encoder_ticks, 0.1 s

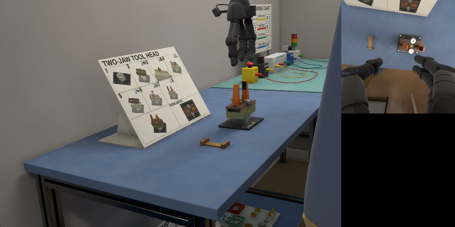R joints 135 35 -127 110 -71 30 -140, 724 -226 1101, 1 0 -100, 47 -88 1, 80, tips 0 -52 177, 15 50 178, -15 50 178. Torso joints 627. Camera -172 577 1233, 83 -50 -25, -53 -85 -7
3582,2448,605,3295,1243,2386,455,80,0,-52,177,15,50,178,-15,50,178,627

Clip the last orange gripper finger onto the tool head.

3586,2437,631,3323,1243,2398,512,80,0,-52,177,15,51,178,-15,51,178,628
